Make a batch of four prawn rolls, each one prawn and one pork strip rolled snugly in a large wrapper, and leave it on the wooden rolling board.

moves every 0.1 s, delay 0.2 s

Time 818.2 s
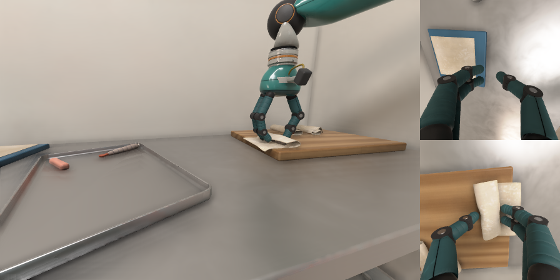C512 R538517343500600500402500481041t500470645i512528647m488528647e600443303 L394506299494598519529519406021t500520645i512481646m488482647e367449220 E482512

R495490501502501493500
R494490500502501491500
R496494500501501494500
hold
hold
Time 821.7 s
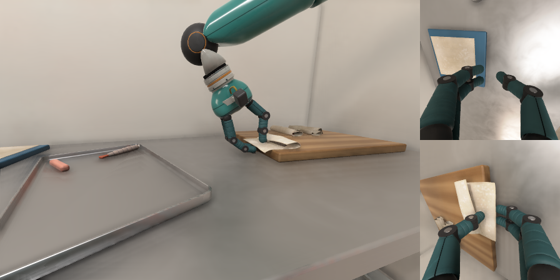C512 R527522341554584510418555485018t500482645i512517647m488517647e561443317 L394507299494598519529519406021t500520645i512481646m488482647e367449220 E482512

hold
R501500501
R502499501
R502498501
R502497501500500501500
R501497500500500503500
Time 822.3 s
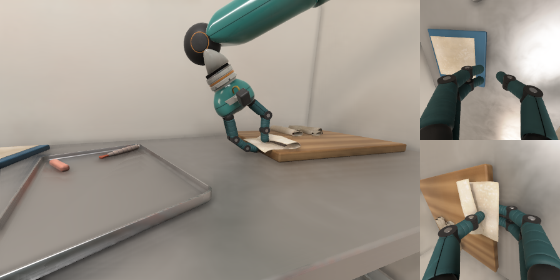C512 R527521342554584510418555485018t500482645i512517647m488517647e562443316 L394507299494598519529519406021t500520645i512481646m488482647e367449220 E482512

R500498500499500504500
R499498500499500503500
R500498499500500502500e502496498
R500499499
hold
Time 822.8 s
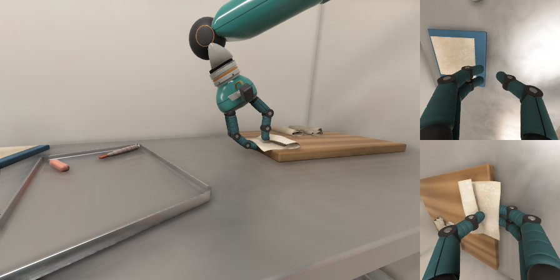C512 R527520342550586509415550484018t500482645i512517647m488517647e565443316 L394507299494598519529519406021t500520645i512481646m488482647e367449220 E482512

hold
hold
Rt500504500i500495500m500496500
Rt500505500m500495500
Ri500494500m500495500
Rt500505500i500494500m500495500
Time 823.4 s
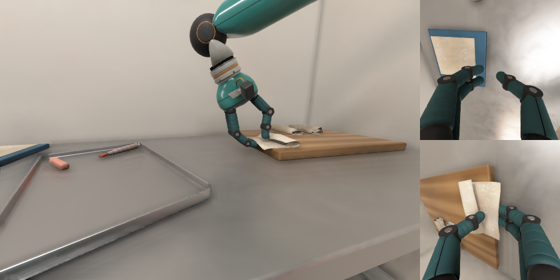C512 R527519341549587509415550485015t500483645i512516647m488516647e565441316 L394506299494598519529519406021t500520645i512481646m488482647e367449220 E482512

Rt500505500i500494500m500495500
Rt500505500i500494500m500495500
Rt500505500i500499500m500499500
Rt500505500
Rt500505500i500500499
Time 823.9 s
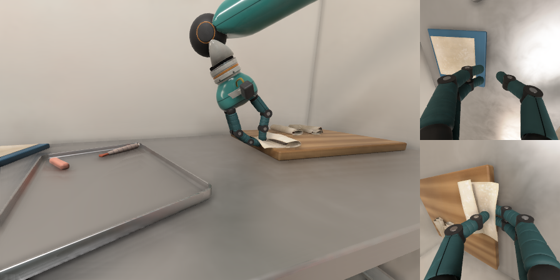C512 R527519341549587509415550485001t500492645i512509648m488510647e565441316 L394506299494598519529519406021t500520645i512481646m488482647e367449220 E482512

Rt500505500
Rt500501499i500497499m500498499
Rt500504498i500494498m500494498
Rt500505497i500493498m500493498
hold
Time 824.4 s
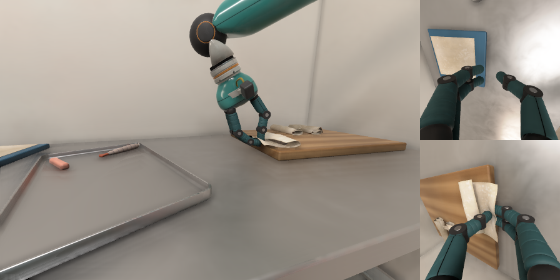C512 R527519341549587509415550485000t500495646i512509647m488511647e565441316 L394506299494598519529519406021t500520645i512481646m488482647e367449220 E482512

hold
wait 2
R501499501
R501497501499500501500
R501495501499499503500
R502494501499499505500
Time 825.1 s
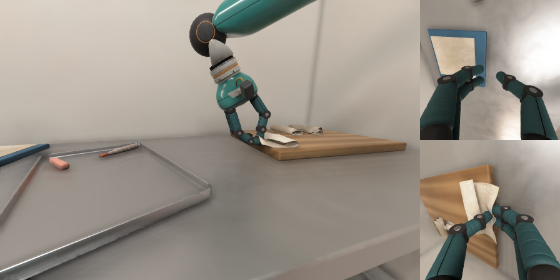C512 R527519342549587509414549484000t500496645i512508647m488509647e565441315 L394506299494598519529519406021t500520645i512481646m488482647e367449220 E482512

R503494501499499507500
R503494501499499509500
R503495501498499510500
R504496502498499510500
R505497502498499510500
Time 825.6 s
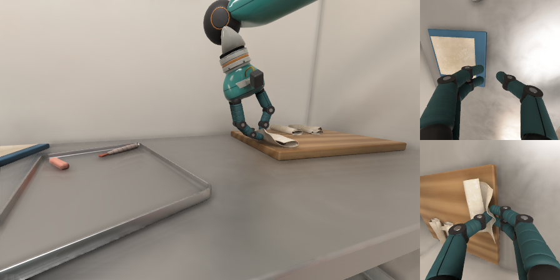C512 R528516342537592508409538482000t500496645i512507647m488508647e573440314 L394506299494598519529519406021t500520645i512481646m488482647e367449220 E482512

R505498501497499510500
R504498500497499510500
R504499500498500510500
R504499501498500511500
R504499502498499510500
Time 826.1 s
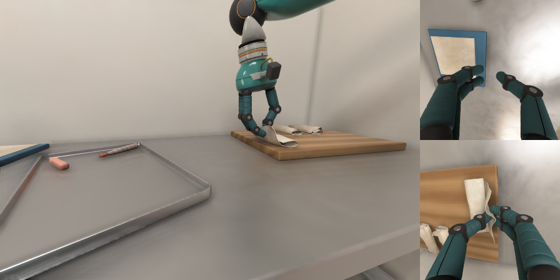C512 R531515343517599504404517479000t500496645i512507647m488508647e587441309 L394506299494598519529519406021t500520645i512481646m488482647e367449220 E482512

R504500501498499508500
R503500500498499506500e509499495
hold
R500500501500500501500
R500501500
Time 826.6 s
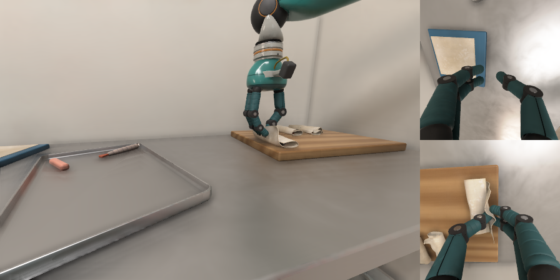C512 R532514343503600501403503477000t500496645i512507647m488508647e594442306 L394506299494598519529520406021t500520645i512481646m488482647e367449220 E482512

hold
hold
hold
R500501500500500501500
R501502500500500502500
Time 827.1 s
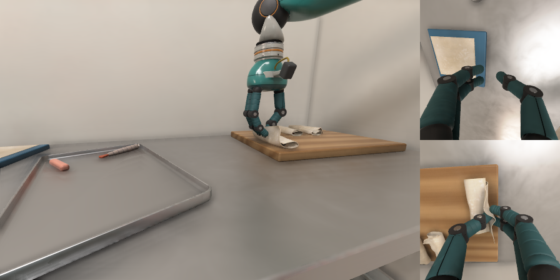C512 R532515343503600501403503477000t500496645i512507647m488508647e594442306 L394507299494598519529519406021t500520645i512481646m488482647e367449220 E482512

R501502500499500503500
R501502500499500505500
R501503500499500506500
R502504500499500506500
R503502501499500504500
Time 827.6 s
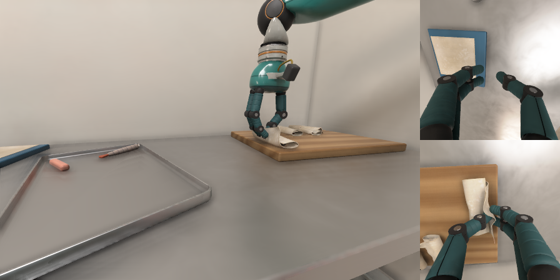C512 R532516343496600499403496477000t500496645i512507647m488508647e597444305 L394507299494598519529519406021t500520645i512481646m488482647e367449220 E482512

R503501501499500502500
R503501501
R504501500
R504501500
R504501501
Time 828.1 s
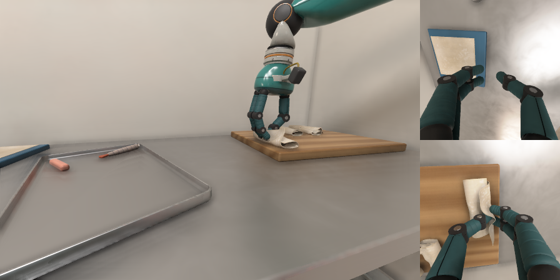C512 R534517343492600498403491477000t500496645i512507647m488508647e600445303 L394507299494598519529519406021t500520645i512481646m488482647e367449220 E482512

R503501501
R502501501
hold
R501501500
hold
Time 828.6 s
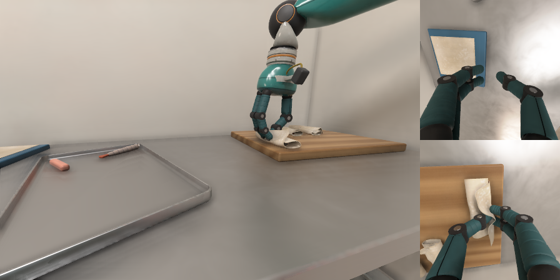C512 R535517343492600498403492477000t500496645i512507647m488508647e600445303 L394507299494598519529519406021t500520645i512481646m488482647e367449220 E482512

hold
R500499500
R499497500500500499500
R498495500501500497500
R497495500502500494500
R495496499502501492500
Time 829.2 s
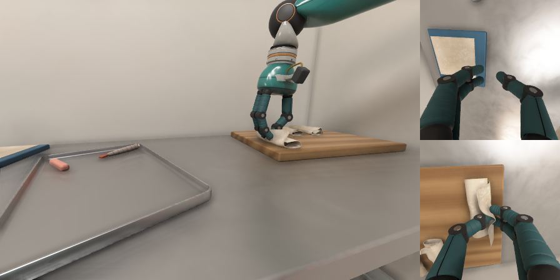C512 R535516343493600498403493477000t500496645i512507647m488508647e600444303 L395507299494598519529519406021t500520645i512481646m488482647e367449220 E482512

R494498498502501491500
R493499498502501490500
R493500498502501490500
R493501499502500490500
R493501499502500490500
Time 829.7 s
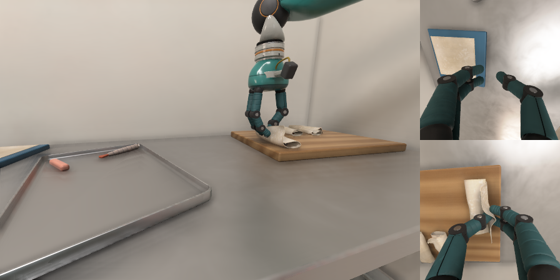C512 R532515343510600502403510479000t500496645i512507647m488508647e591442308 L394507299494598519529519406021t500520645i512481646m488482647e367449220 E482512

R494501499502500490500e478494507
R495502499502501490500
R495502499502501490500
R495502499502500490500
R494503499502500491500
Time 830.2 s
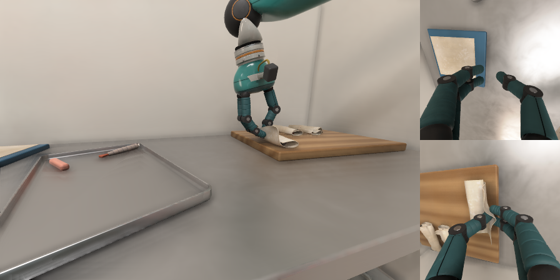C512 R530515342527596505406527480000t500496645i512507647m488508647e581440311 L394506299494598519529519406021t500520645i512481646m488482647e367449220 E482512

R494505500502501491500
R496506500502501492500
R497506499502500493500
R498505499501500495500
R499504500
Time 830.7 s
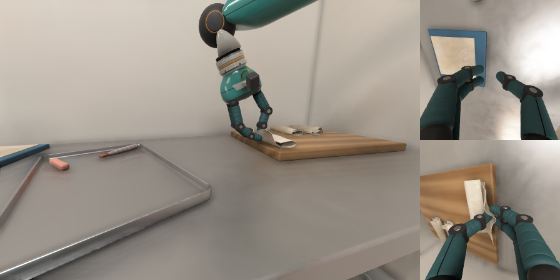C512 R527517342544589509412545483000t500496645i512507647m488508647e568441315 L394506299494598519529519406021t500520645i512481646m488482647e367449220 E482512

R500503500500500499500
R500501500
hold
hold
hold
